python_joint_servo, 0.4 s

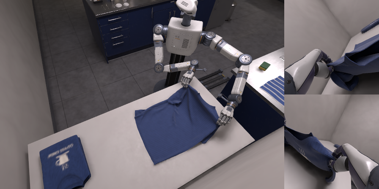R joints 40 -10 -83 100 -41 -115 87, 457 135 141, 64 -2 -77, 71 -36 60, 0, tips 16 51 119, 19 61 126, 3 56 125, -12 52 122, -27 55 109. L joints 81 60 -105 69 41 15 49, 732 399 141, 60 -24 -76, -71 27 -65, 0, tips 14 -49 120, 19 -58 126, 4 -59 125, -12 -52 122, -27 -54 109. Torso joints 679. Base. Camera 1369 -1 1183, -56 -17 -81, -28 96 0
right.servo_j([0.702, -0.178, -1.448, 1.754, -0.719, -2.009, 1.522])
right.gripper.move(0.000)
right.move_thumb(0.016, 0.051, 0.119)
right.move_index(0.019, 0.061, 0.126)
right.move_middle(0.003, 0.056, 0.125)
right.move_ring(-0.012, 0.052, 0.122)
right.move_little(-0.027, 0.055, 0.109)
left.servo_j([1.412, 1.052, -1.826, 1.210, 0.718, 0.266, 0.856])
left.gripper.move(0.000)
left.move_thumb(0.014, -0.049, 0.120)
left.move_index(0.019, -0.058, 0.126)
left.move_middle(0.004, -0.059, 0.125)
left.move_ring(-0.012, -0.052, 0.122)
left.move_little(-0.027, -0.054, 0.109)
torso.move(0.679)
base.move(0.000, 0.000, 0.000)

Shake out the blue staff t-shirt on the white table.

right.servo_j([0.702, -0.172, -1.446, 1.759, -0.718, -2.008, 1.522])
right.move_thumb(0.019, 0.072, 0.106)
right.move_index(0.020, 0.039, 0.116)
right.move_middle(0.004, 0.048, 0.121)
left.servo_j([1.413, 1.049, -1.825, 1.212, 0.718, 0.260, 0.855])
left.move_thumb(0.019, -0.071, 0.107)
left.move_index(0.019, -0.037, 0.116)
left.move_middle(0.005, -0.049, 0.120)
left.move_ring(-0.012, -0.053, 0.122)
left.move_little(-0.027, -0.055, 0.109)
base.move(-0.020, 0.023, 0.000)
